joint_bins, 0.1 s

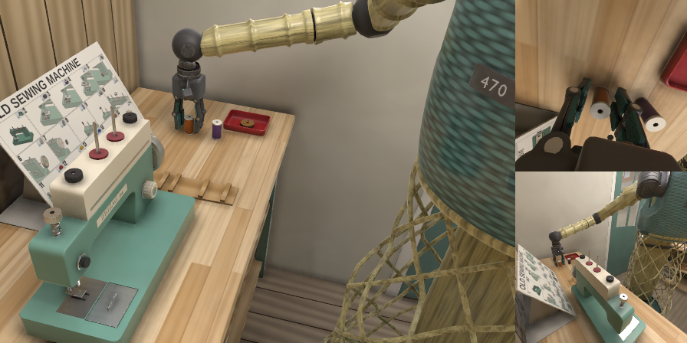R joints 130 134 42 96 61 78 -73, 239 -827 33, 0 0 -100, -77 64 0, 45. Torso joints 844. Base. Camera 634 264 694, -41 -70 -58, -89 45 9

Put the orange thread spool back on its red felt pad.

128 128 128 128 128 128 128 103 128 128 128 128
